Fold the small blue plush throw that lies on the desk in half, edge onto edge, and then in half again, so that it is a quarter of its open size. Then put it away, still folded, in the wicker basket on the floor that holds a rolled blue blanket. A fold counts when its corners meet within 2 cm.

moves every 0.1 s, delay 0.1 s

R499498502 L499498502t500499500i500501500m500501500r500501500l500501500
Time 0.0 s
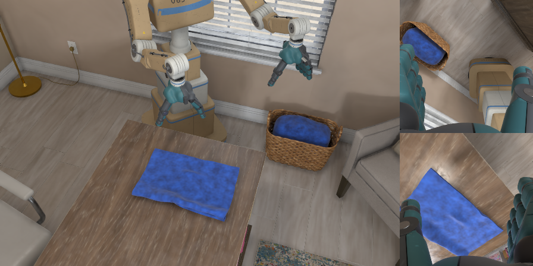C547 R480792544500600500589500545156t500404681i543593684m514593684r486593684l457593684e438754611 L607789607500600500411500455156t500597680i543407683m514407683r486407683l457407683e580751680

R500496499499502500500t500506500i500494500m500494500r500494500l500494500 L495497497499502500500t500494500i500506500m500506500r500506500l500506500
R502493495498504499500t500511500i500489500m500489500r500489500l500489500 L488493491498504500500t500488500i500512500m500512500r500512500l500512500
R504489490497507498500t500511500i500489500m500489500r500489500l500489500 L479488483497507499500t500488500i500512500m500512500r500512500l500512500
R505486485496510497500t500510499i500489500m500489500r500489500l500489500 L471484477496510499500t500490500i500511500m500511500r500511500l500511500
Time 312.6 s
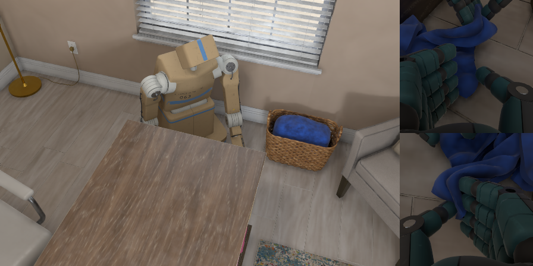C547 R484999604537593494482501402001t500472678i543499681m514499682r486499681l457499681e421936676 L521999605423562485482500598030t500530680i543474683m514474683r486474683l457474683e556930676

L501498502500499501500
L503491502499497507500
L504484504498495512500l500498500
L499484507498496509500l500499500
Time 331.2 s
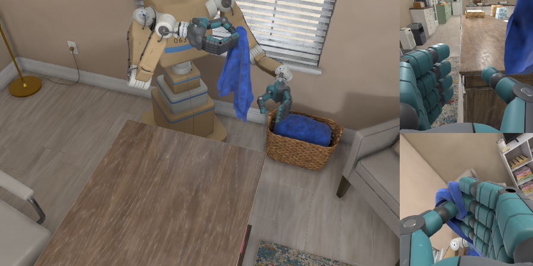C547 R534709565598512484480564426000t500473678i543499682m514499682r486499682l457499682e434773590 L587812573467508406406500533051t500540680i543463684m514463684r486463684l457463684e581831709

R500479475517505495500 L495474484497498501500
R500489473517505495500 L494480486497499501500
R500495473517505495500 L494484487
R501499472517505495500 L493485487498500500500
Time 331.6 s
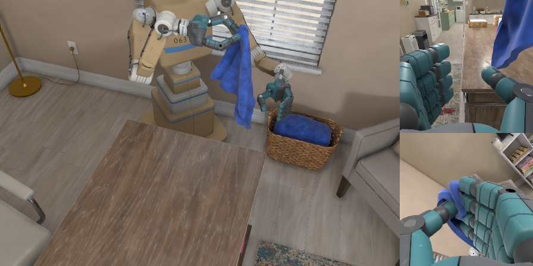C547 R535703553597510480481582446000t500473678i543499682m514499682r486499682l457499682e436767590 L585803565469505405405500532051t500540680i543463684m514463684r486463684l457463684e580828702

R501499472517505495500 L493486488498500500500
R501499472517504496500 L493487488498499500500
R501499473516504496500 L494487488498499501500
R501500473517505495500 L493486488498500501500
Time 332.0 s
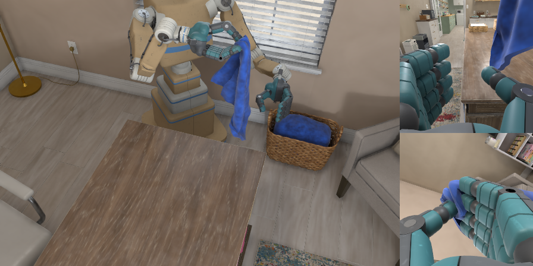C547 R536704540597509477484594470000t500473678i543499682m514499682r486499682l457499682e438764590 L582798559469502405405500531051t500540680i543463684m514463684r486463684l457463684e578827696

R501500472517505495500 L493486488498500500500
R502499473516504496500 L494486488498500500500
R502499474516504496500 L494487489
R501499477515504496500 L494488490498500501500
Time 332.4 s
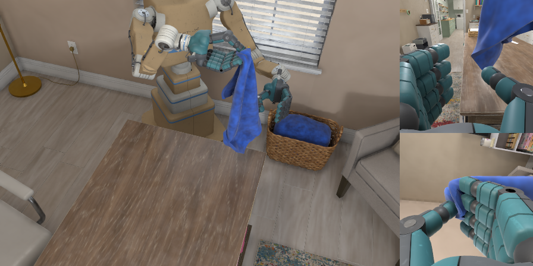C547 R537704526596509474489599496000t500473678i543499682m514499682r486499682l457499682e441759590 L580793554468499405405500532051t500540680i543463684m514463684r486463684l457463684e576824690

R500499480513504497500 L495489491
R500499483511504498500 L496490493
R501498487509503498500 L496491495499500500500
R501498490507502498500 L497493496
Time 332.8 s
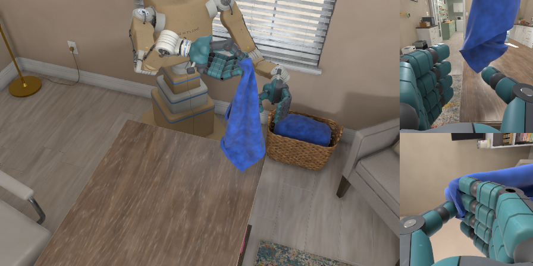C547 R537705518595511472493599515000t500473678i543499682m514499682r486499682l457499682e444753590 L578790550468497405405500532051t500540680i543463684m514463684r486463684l457463684e575822686

R500498493505502498500 L498494497
hold
R499498501 L499498501
L499498502
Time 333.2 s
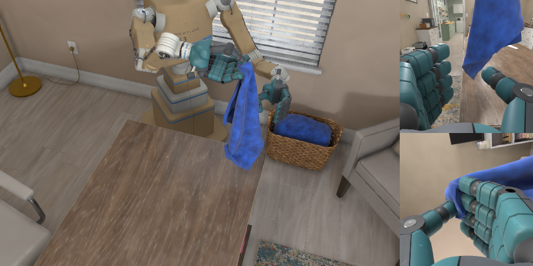C547 R537705515595510471495598519000t500473678i543499682m514499682r486499682l457499682e445752590 L577789548468497405405500532051t500540680i543463684m514463684r486463684l457463684e575821685

hold
hold
hold
L499498502
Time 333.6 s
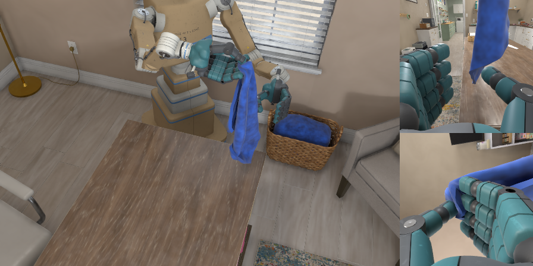C547 R537705515595510471495598519000t500473678i543499682m514499682r486499682l457499682e445751590 L577789548468497405405500532051t500540680i543463684m514463684r486463684l457463684e575821685

L499498503
hold
hold
hold
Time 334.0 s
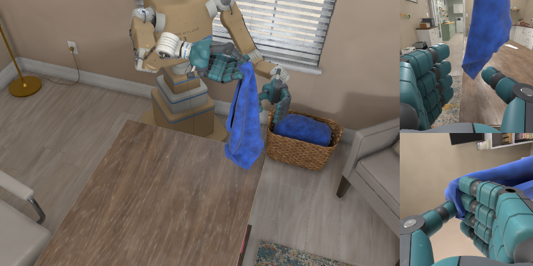C547 R537705515595510471495598519000t500473678i543499682m514499682r486499682l457499682e445751590 L577789549468497405405500532051t500540680i543463684m514463684r486463684l457463684e575822686

hold
hold
hold
hold
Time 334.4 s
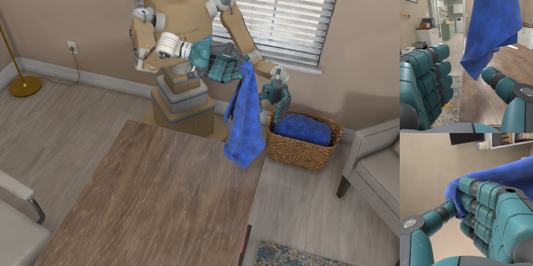C547 R537705515595510471495598519000t500473678i543499682m514499682r486499682l457499682e445751590 L577789549468497405405500532051t500540680i543463684m514463684r486463684l457463684e575822686

hold
hold
hold
hold
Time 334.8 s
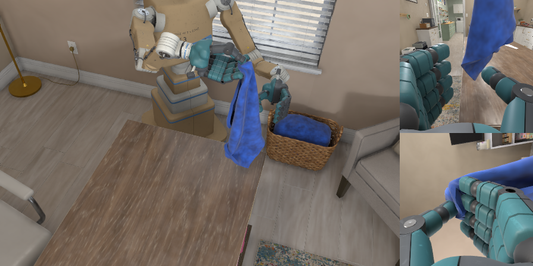C547 R537705515595510471495598519000t500473678i543499682m514499682r486499682l457499682e445751590 L577789549468497405405500532051t500540680i543463684m514463684r486463684l457463684e575822686

hold
hold
hold
hold
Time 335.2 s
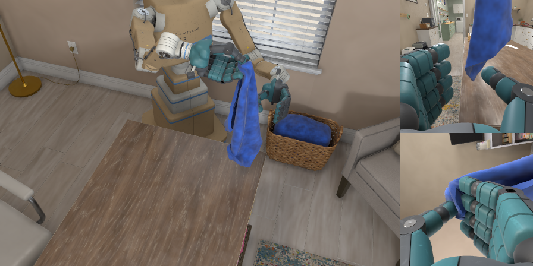C547 R537705515595510471495598519000t500473678i543499682m514499682r486499682l457499682e445751590 L577789549468497405405500532051t500540680i543463684m514463684r486463684l457463684e575822686

hold
hold
hold
hold
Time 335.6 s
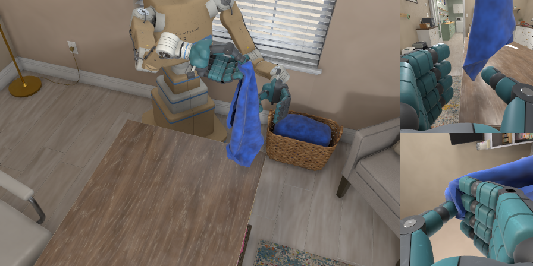C547 R537705515595510471495598519000t500473678i543499682m514499682r486499682l457499682e445751590 L577789549468497405405500532051t500540680i543463684m514463684r486463684l457463684e575822686

hold
hold
hold
hold
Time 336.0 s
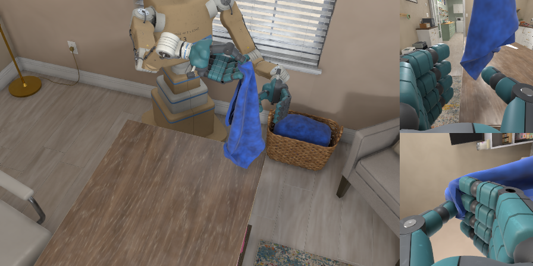C547 R537705515595510471495598519000t500473678i543499682m514499682r486499682l457499682e445751590 L577789549468497405405500532051t500540680i543463684m514463684r486463684l457463684e575822686

hold
hold
hold
hold
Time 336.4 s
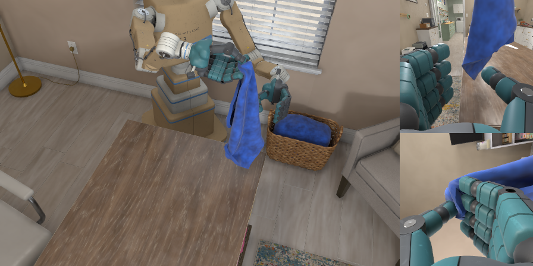C547 R537705515595510471495598519000t500473678i543499682m514499682r486499682l457499682e445751590 L577789549468497405405500532051t500540680i543463684m514463684r486463684l457463684e575822686

hold
hold
hold
hold
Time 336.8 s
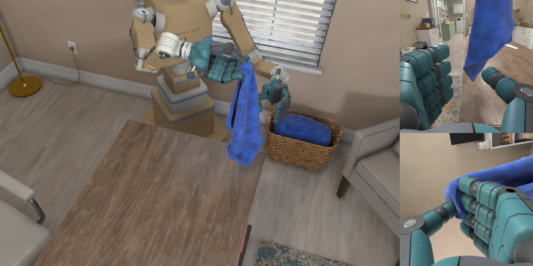C547 R537705515595510471495598519000t500473678i543499682m514499682r486499682l457499682e445751590 L577789549468497405405500532051t500540680i543463684m514463684r486463684l457463684e575822686

hold
hold
hold
hold
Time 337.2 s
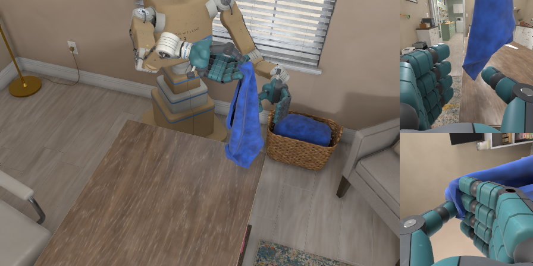C547 R537705515595510471495598519000t500473678i543499682m514499682r486499682l457499682e445751590 L577789549468497405405500532051t500540680i543463684m514463684r486463684l457463684e575822686

hold
hold
hold
hold
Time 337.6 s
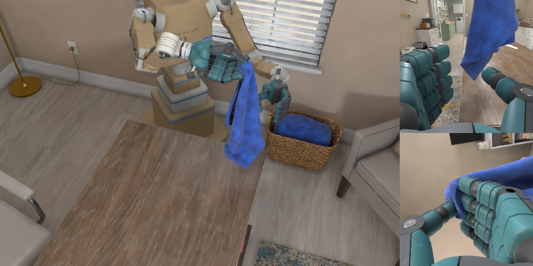C547 R537705515595510471495598519000t500473678i543499682m514499682r486499682l457499682e445751590 L577789549468497405405500532051t500540680i543463684m514463684r486463684l457463684e575822686

hold
hold
hold
hold
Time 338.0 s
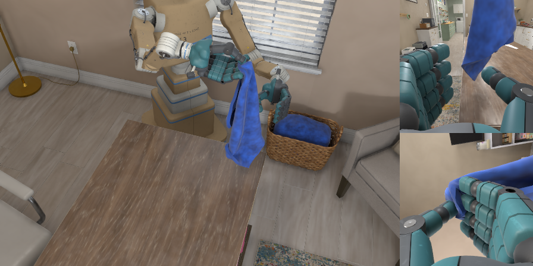C547 R537705515595510471495598519000t500473678i543499682m514499682r486499682l457499682e445751590 L577789549468497405405500532051t500540680i543463684m514463684r486463684l457463684e575822686

hold
hold
hold
hold
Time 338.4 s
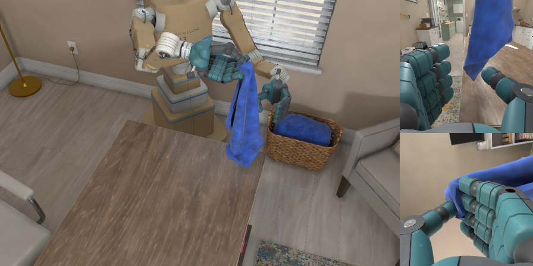C547 R537705515595510471495598519000t500473678i543499682m514499682r486499682l457499682e445751590 L577789549468497405405500532051t500540680i543463684m514463684r486463684l457463684e575822686

hold
hold
hold
hold
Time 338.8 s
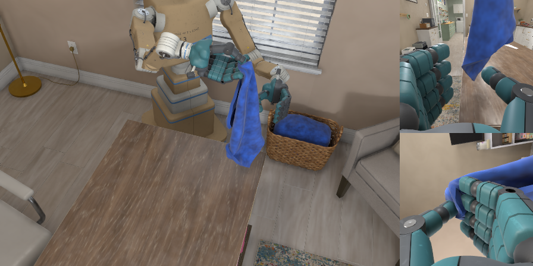C547 R537705515595510471495598519000t500473678i543499682m514499682r486499682l457499682e445751590 L577789549468497405405500532051t500540680i543463684m514463684r486463684l457463684e575822686

hold
hold
hold
hold
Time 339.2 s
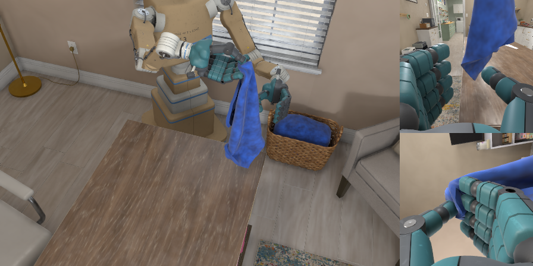C547 R537705515595510471495598519000t500473678i543499682m514499682r486499682l457499682e445751590 L577789549468497405405500532051t500540680i543463684m514463684r486463684l457463684e575822686

hold
hold
hold
hold
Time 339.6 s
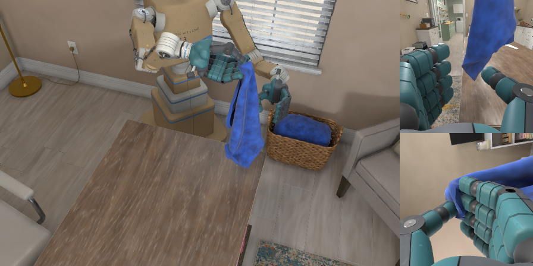C547 R537705515595510471495598519000t500473678i543499682m514499682r486499682l457499682e445751590 L577789549468497405405500532051t500540680i543463684m514463684r486463684l457463684e575822686

hold
hold
hold
hold
R497499504500501503500 L498498503
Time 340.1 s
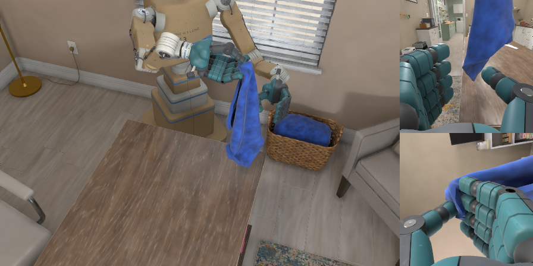C547 R537705515595510471495598519000t500473678i543499682m514499682r486499682l457499682e445751590 L577789549468497405405500532051t500540680i543463684m514463684r486463684l457463684e575822686

R495500504500502507500 L496499504499501500500
R493499505499503509500 L494500505499502500500
R492500505499504510500 L493500505500503500500
R491501505499504511500 L493501505500503500500
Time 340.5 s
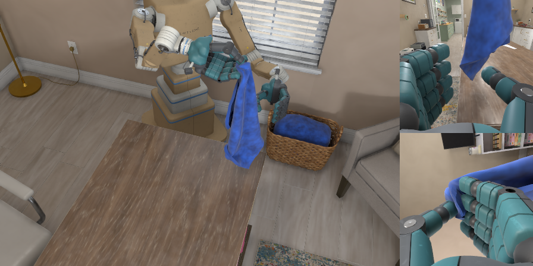C547 R535706516592522466484597519000t500473678i543499682m514499682r486499682l457499682e445748591 L575789550466496406406500534051t500540680i543463684m514463684r486463684l457463684e574822686

R492500505499504512500 L493501505500503500500
R492500506499504512500 L493501506500503500500
R492501506499503512500 L494500506500503500500
R492500505498503511500 L494502506500503500500
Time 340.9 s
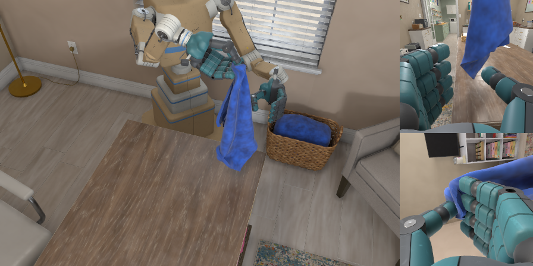C547 R531707517585537461468593519000t500474678i543500682m514500682r486500682l457499682e447743592 L572790552462496408408500538051t500540680i543463684m514463684r486463684l457463684e574823687

R492501505498504511500 L493501505500503500500
R492501506499504512500 L493501505500503500500
R492501506500504512500 L492501505500503500500
R493501507501505511500 L491502506500503500500
